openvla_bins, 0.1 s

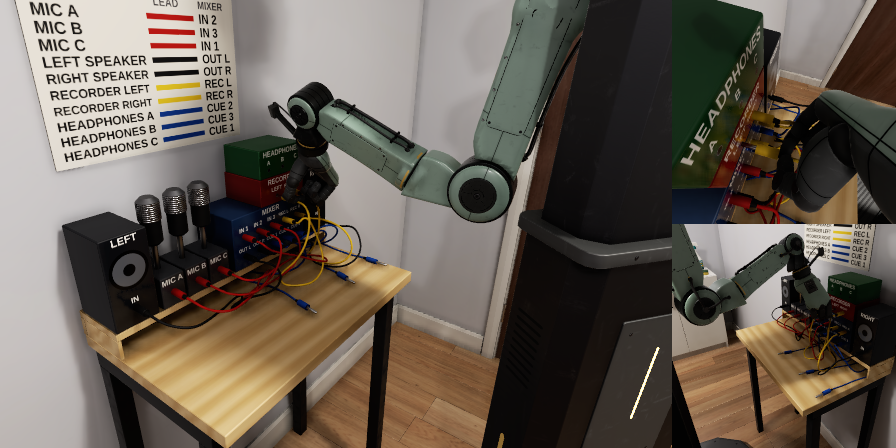R -94 -44 988, -49 80 35, 62 4 78, 0, tips 21 46 128, 25 66 130, 8 53 77, -14 51 67. Base. Camera 539, 2 -92 -39

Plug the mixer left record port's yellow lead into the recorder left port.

128 128 128 128 128 128 1 128 128 128 128 128 128 128 128 128 128 128 128 128 128 128
